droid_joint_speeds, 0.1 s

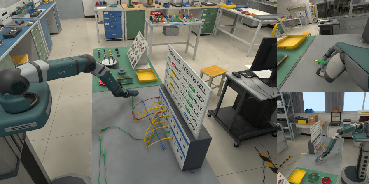R joints -30 91 60 -26 63, 676 397 32, 16 71 -68, 96 -26 -4, 2, tips 18 34 106, 18 58 108, 6 45 63. Torso joints 822. Base. Camera 333 -722 889, 27 77 -58, 95 -32 1

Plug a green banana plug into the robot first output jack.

[-0.01, -0.17, 0.22, -0.09, 0.18, 1.00, 0.000, 0.000, 0.000, 0.000, 0.000, 0.000, 0.000, 0.000, 0.000, 0.000, 0.000, 0.000, 0.00]
